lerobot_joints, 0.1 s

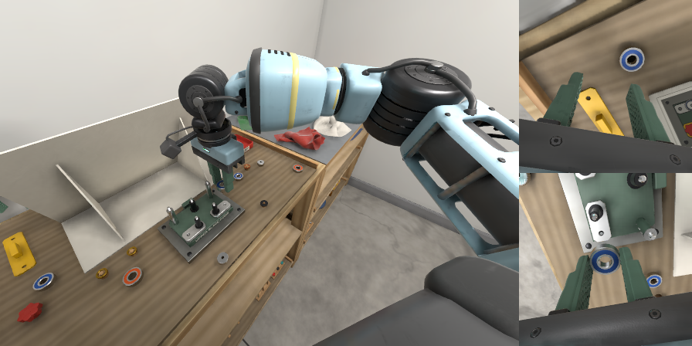R joints 133 18 -96 86 -77 89 -54, 531 -51 980, 0 0 -100, 85 53 0, 31. L joints 121 34 -85 37 86 -94 -3, 668 435 937, 0 0 -100, -9 -100 0, 49. Torso joints 380. Base. Camera 203 -28 1290, 71 -25 -66, -33 -94 0
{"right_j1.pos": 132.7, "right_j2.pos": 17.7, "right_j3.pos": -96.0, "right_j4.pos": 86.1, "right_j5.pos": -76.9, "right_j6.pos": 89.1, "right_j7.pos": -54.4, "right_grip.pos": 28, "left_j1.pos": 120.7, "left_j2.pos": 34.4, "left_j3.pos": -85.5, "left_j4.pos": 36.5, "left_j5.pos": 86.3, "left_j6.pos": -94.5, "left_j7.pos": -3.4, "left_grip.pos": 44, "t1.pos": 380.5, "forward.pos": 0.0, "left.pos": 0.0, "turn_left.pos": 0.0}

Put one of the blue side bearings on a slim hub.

{"right_j1.pos": 134.4, "right_j2.pos": 14.8, "right_j3.pos": -94.5, "right_j4.pos": 86.5, "right_j5.pos": -75.1, "right_j6.pos": 90.3, "right_j7.pos": -50.2, "right_grip.pos": 0, "left_j1.pos": 120.7, "left_j2.pos": 34.3, "left_j3.pos": -85.5, "left_j4.pos": 36.4, "left_j5.pos": 86.3, "left_j6.pos": -94.5, "left_j7.pos": -3.4, "left_grip.pos": 44, "t1.pos": 380.6, "forward.pos": 0.0, "left.pos": 0.0, "turn_left.pos": 0.0}
